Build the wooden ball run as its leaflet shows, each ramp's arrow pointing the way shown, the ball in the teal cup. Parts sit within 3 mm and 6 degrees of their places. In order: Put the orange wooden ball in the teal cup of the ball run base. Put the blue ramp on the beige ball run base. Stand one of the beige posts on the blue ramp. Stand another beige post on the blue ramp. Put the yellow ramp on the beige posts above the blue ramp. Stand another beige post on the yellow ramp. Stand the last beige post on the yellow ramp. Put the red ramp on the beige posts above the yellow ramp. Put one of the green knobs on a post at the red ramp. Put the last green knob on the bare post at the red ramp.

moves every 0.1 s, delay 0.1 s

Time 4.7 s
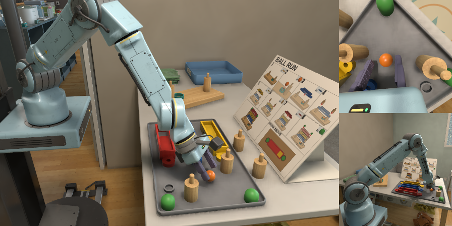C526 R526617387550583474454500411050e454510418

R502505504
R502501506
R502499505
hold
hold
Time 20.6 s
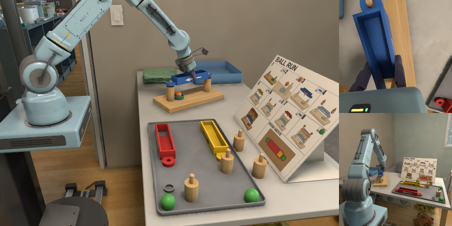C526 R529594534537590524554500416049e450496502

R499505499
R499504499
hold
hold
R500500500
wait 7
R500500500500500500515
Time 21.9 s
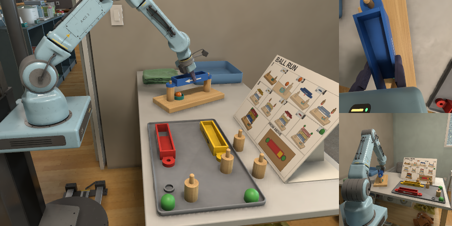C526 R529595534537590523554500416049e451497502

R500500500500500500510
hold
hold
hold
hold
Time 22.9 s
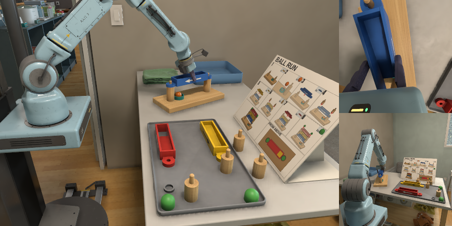C526 R528593533537590523554500416059e449495501

R499470483500504500500
R503468472500508500500
R508477461500510499500
R512489453501510498500
R515496450501510498500
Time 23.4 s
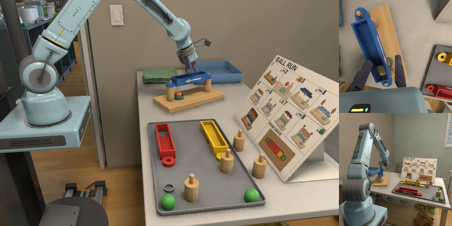C526 R531581517542589519542499409054e444488495

R514498449501510497500
R512500451501510497500
R511502450501510497500
R512504450501510497500
R513505450501510497500e510503472
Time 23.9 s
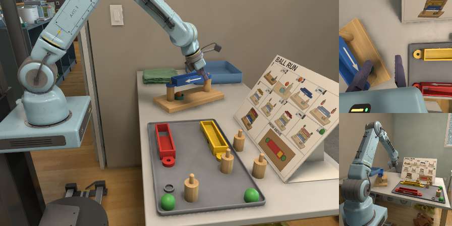C526 R538581489549586512524500403054e448488482

R514506449501510496500
R515507448500510496500
R514510449500510497500
R514512448500510497500
R513512449500510497500
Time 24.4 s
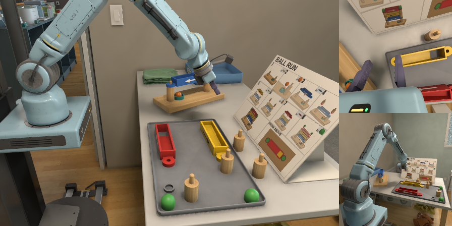C526 R545586461556583503505500400054e454492468

R513513449500510496500
R513514451500510496500
R513515452500510497500
R511519459500509498500
R508522466499507498500
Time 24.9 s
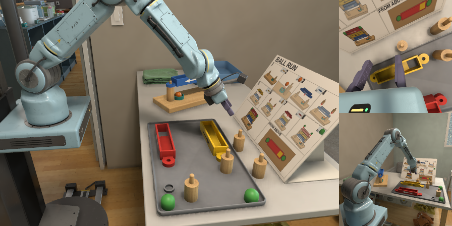C526 R552594435560580492487500401054e462500455

R505519477499505499500
R504513488
R502506495500501500500
hold
hold
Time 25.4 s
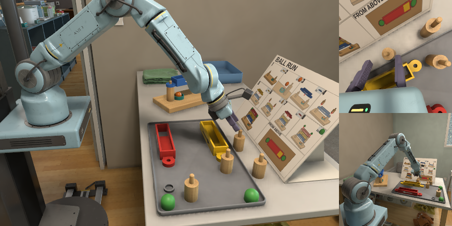C526 R554600428560579489482499402054e465506451

hold
hold
R508508498
R515517496500500499500
R514526497
R507529498
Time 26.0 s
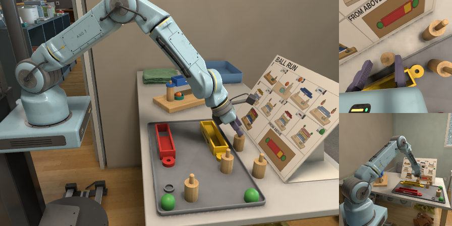C526 R559607427560579488482500402054e469512449

R503526501
R502518502
R501509505
R501503505
R500501504
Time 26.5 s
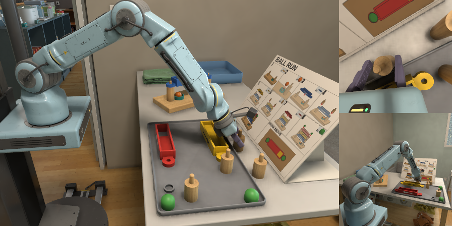C526 R560616428560579488482500402054e472518447

hold
R500500501
R500499501500500500460
R500500501500500500460
R500500500500500500460
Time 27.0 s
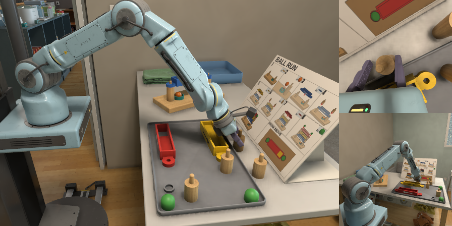C526 R560616429560579488482500402046e472518447

R500500500500500500460
R500500500500500500464
hold
hold
hold
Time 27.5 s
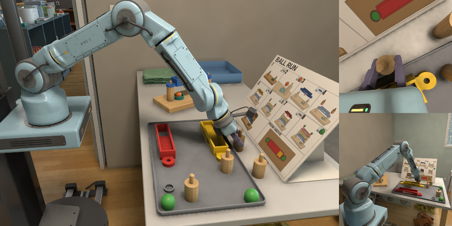C526 R560616429560579488482500402034e472518447

R500488502
R500476506500498500500
R500468521500494500500
R499470536500490500500
R499473545500489500500
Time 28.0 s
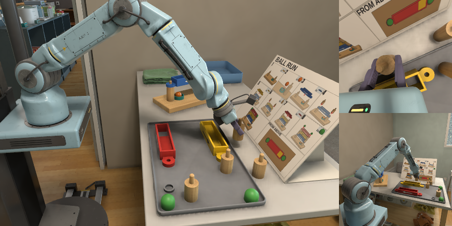C526 R560604438561579494490500400034e468509453

R498476547500490500500e490482522
R498478549500491501500e491484525
R498478550500491501500
R498478550500491500500
R497479549500491500500
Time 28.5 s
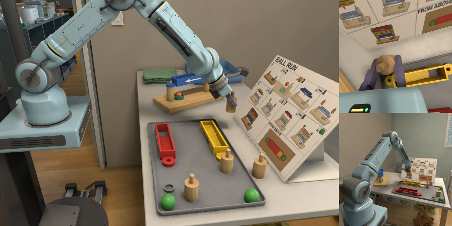C526 R558591465561579505509499400034e463501467

R497479549500491500500
R496480553500490500500
R497483554500490500500
R497485552500490500500
R497486552500490500500
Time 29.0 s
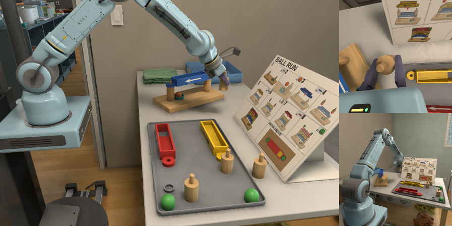C526 R557581493559579516527499404034e458497481

R496487550500490500500
R498489551501489500500e497502516
R499491552501489500500e499504515
R497493552500489500500e500505517
R495495553500489500500
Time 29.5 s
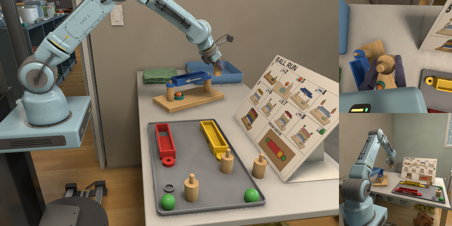C526 R555575521555579528546500411034e456498492

R495497553500489500500
R496499553500489500500
R497505547500490500500
R498512539500491500500
R498515528501494500500
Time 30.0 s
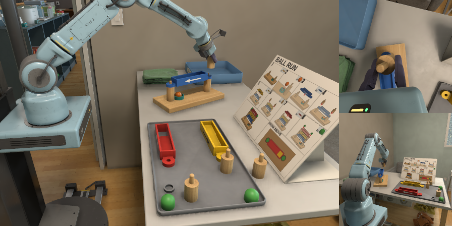C526 R553577548548579537562499421034e458505502

R499513516501497499500
R500507506500498499500
R500502502500499500500
hold
hold
hold
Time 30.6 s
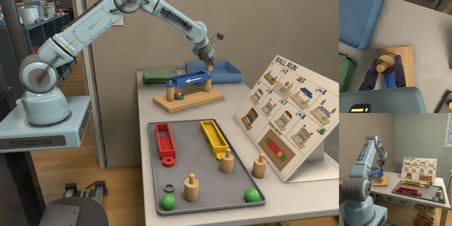C526 R552581552547579539564500423034e459507504

R500501500
R499503500
R498505499
R499505498
R500505498
R499506499
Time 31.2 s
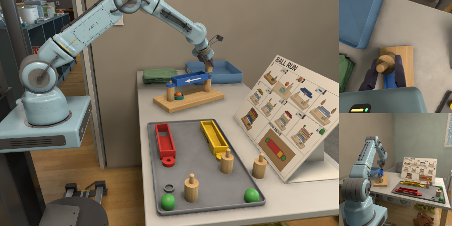C526 R552583551547579539564500423034e460508503

R498505499
R498505499
R499505499
R500505499
R500505499
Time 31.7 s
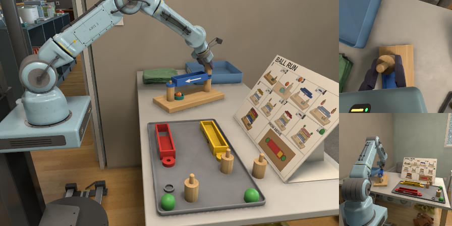C526 R551586551547579539564500423034e461508503

R499506500
R499505500
R500505500
R500504500
hold
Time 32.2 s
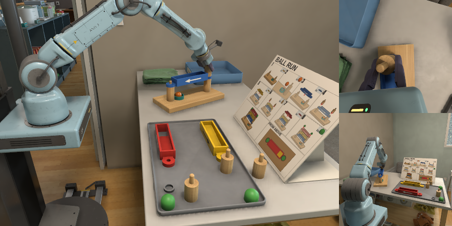C526 R551588551547579540564500423034e461509502

hold
R500500500500500500500
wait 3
R500500500500500500515
R500500500500500500511
hold
hold
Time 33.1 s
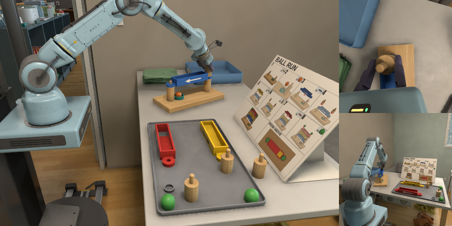C526 R551588551547579540564500423045e461509502

R500497500
R498488497499500500500
R496475493499500500509
R495462488500502500500
R496457481500505500500
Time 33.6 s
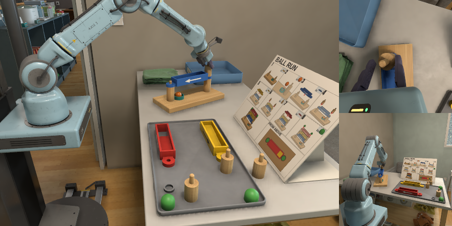C526 R550581549548579539564499423054e457503501

R496467468500508501500
R497482456500510501500
R498493447500510501500
R496497445499508500500
R495500445499508500500
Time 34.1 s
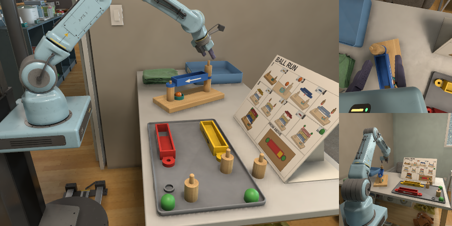C526 R548568527552579531551500414054e450492492

R496502447500508501500
R496503447500508501500e497491473
R496503447499508501500e497492473
R495505447499508501500e497493476
R495506448500508501500
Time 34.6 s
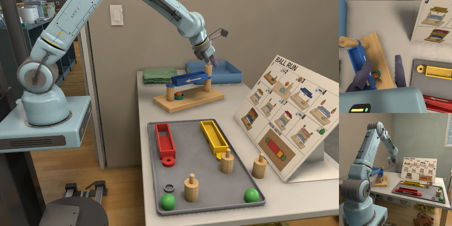C526 R546569498556580522538499407054e448487478

R494506447500508501500
R494506445500508501500
R495507446500508500500
R495509445499508500500
R496511446499508501500
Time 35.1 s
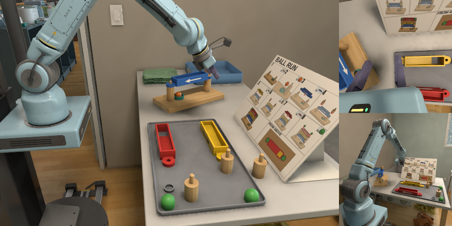C526 R543573469558581514523500403054e447485465

R497513447500508501500
R498515448500509501500
R497516447500509501500
R497515449500508500500
R496514450500508500500
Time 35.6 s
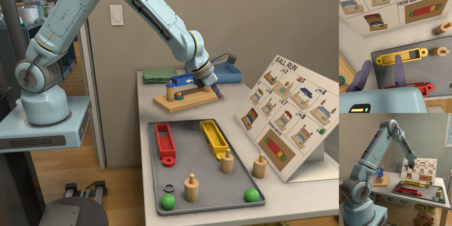C526 R542581440558582504508500400054e450489451

R497514450500509501500e505511474
R498515449500509501500e506513474
R497517447500508501500
R496518450500508500500
R497522455500508500500
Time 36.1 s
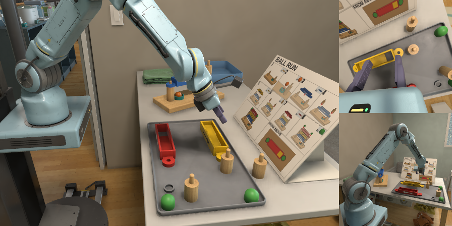C526 R540589412556582495492500400054e453496437

R497524464500507500500
R497521478499504500500
R497514488499502500500
R499506495500501500500
hold
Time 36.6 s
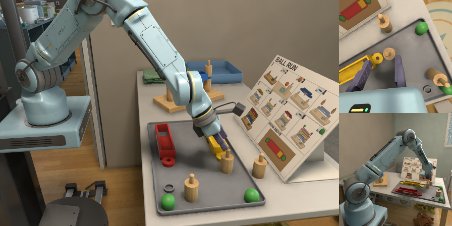C526 R538599398556582490483499401054e455503430

hold
hold
hold
R505508498
R511518496
R511527496
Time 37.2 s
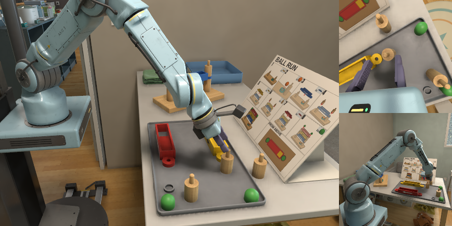C526 R540602397556582490483500401054e458506428

R507531499
R502526501
R500517503
R500508505
R501503506
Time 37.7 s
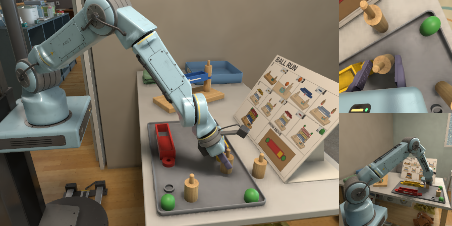C526 R542614397556582490483500401054e461514424

hold
hold
R500500500
R500500500500500500460
R500500501500500500460
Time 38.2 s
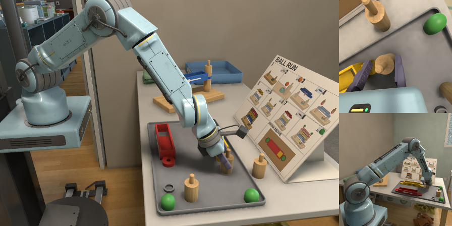C526 R543615399556582490483500401054e461514424

R500500500500500500460
R500500500500500500460
R500500500500500500464
hold
hold
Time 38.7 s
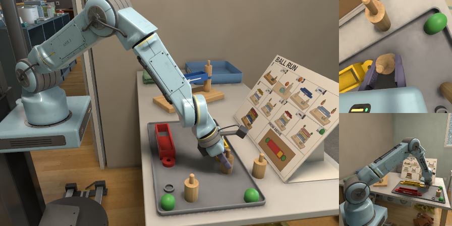C526 R543615399556582490483500401034e461514424

hold
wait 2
R499487502
R498475507500501500500
R493469520500502499500
R488471534500502498500
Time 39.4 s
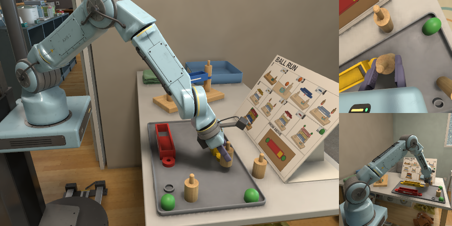C526 R541606403556582489482500402034e459506430

R484471544499501497500
R482474548499501496500
R482476548499501495500
R484477546499500495500e479478509
R484479549499500496500e483479517
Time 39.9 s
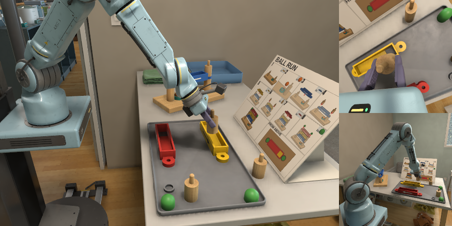C526 R532592428562577487480499402034e446491435

R483481551499500496500e485480522
R483482550500501497500e487482526
R483483551500501498500e488483531
R483486551
R482489548
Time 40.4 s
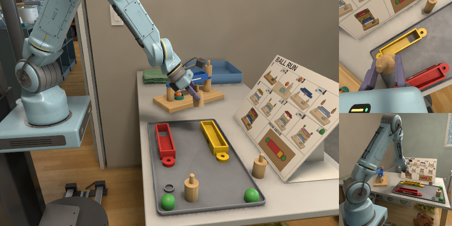C526 R523582456566574486479500402034e439481450

R482489549
R481489550500501501500
R482490552500501502500
R483491552501501503500
R483493550501501504500
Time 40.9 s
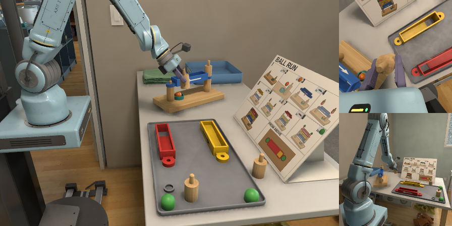C526 R513577483564575485478500402034e432476467

R483494549501501505500e495498518
R484496550501500506500
R483498551502501506500
R483505548501501505500
R485512540501501503500
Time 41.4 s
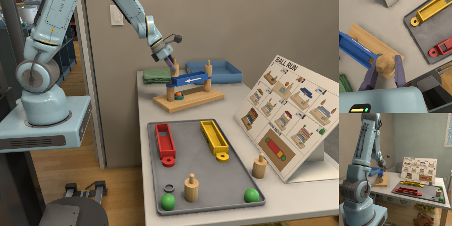C526 R503575510556581486477499403034e432476478

R490515526501501502500
R494514515
R498508506
R499503502
hold
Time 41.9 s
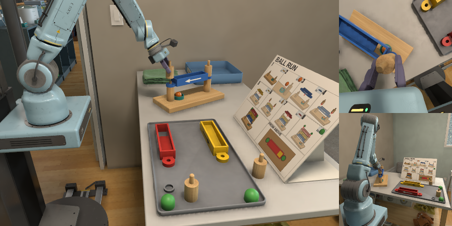C526 R500581518555582486476500403034e435479483

hold
hold
R501501500
R501503501
R502505502
R501505501
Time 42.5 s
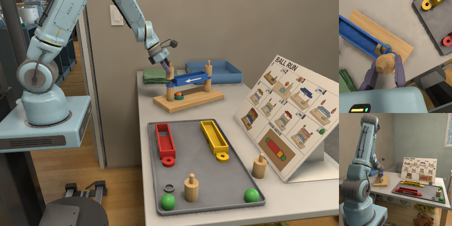C526 R501582519555583486476500403034e437480484

R501505500
R501505501
R501506501
R501506501
R500505500
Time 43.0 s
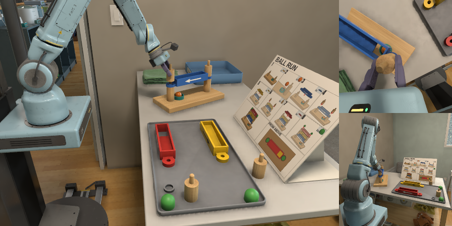C526 R501585519555583486476500403034e439482485

R500505500e505503499
R500505500
R500505500
R499505501
R499505501
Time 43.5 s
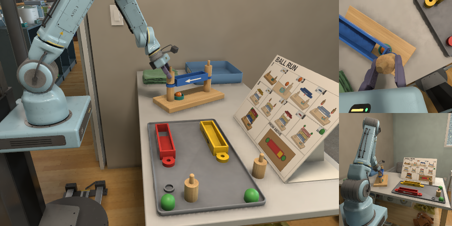C526 R501588519555582486476500403034e441483485

R500503500
R500502500
hold
hold
R500500500
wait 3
R500500500500500500515
R500500500500500500511
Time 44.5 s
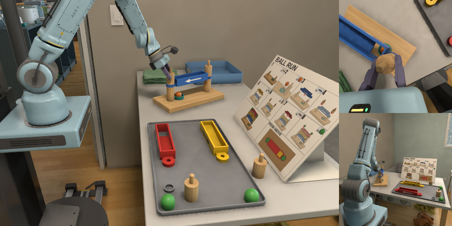C526 R501588519555582486476500403034e441483485

hold
hold
R499496500
R498486500
R496472497500501500522
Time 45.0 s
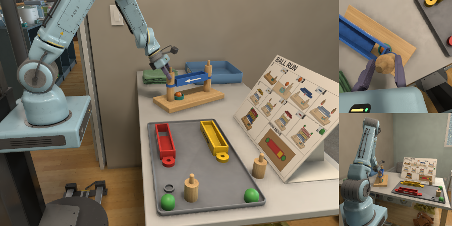C526 R501587519555582486476500403045e439482485

R496459494500503500500
R500457485500506500500
R510472469500509500500
R519490456500511500500
R523502450500512500500
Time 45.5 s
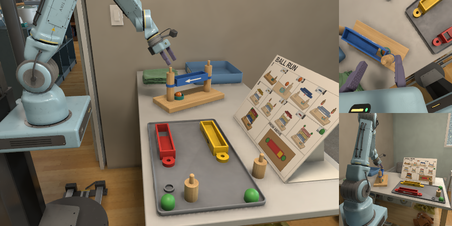C526 R503570509553582481466500406067e429475477

R523508449500513500500e514506485
R522512451499514500500e519509487
R522515452499516500500
R521516456500518499500
R519518459500519499500
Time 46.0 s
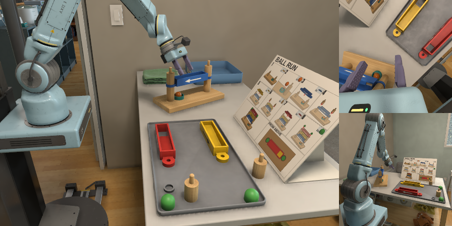C526 R515575483546582466442499419067e439480471

R516519464499519500500
R513520468499519500500
R511520473500518500500
R509520475500518500500
R509520475499519500500e522519497
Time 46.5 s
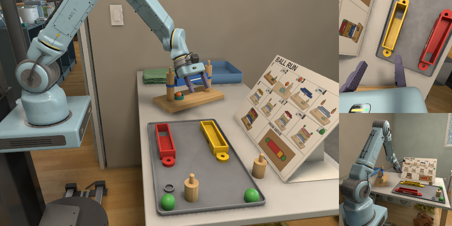C526 R523586465531582452417499444067e451489470

R508520475499519499500
R508521475500519499500
R509523475500518500500
R510528474500516500500
R508528476500513500500
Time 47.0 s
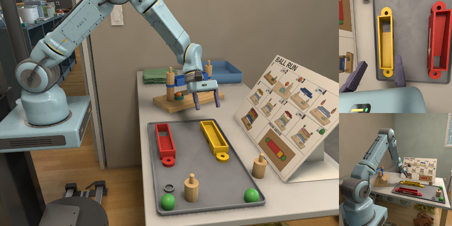C526 R527596452515582444404499474067e461498469

R506522482500508500500
R504513490500503500500
R502505496
hold
hold
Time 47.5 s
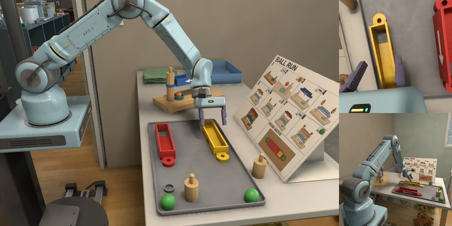C526 R530606444507582443401499487067e468507467

hold
hold
R500507499
R500515499
R500521500
R500520500
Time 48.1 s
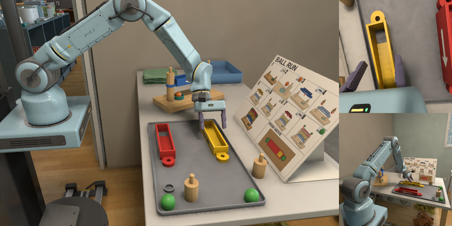C526 R530612444507582443401499487067e470511467

R501517500
R503511501
R505506501
R505502500e503505496
R503500499
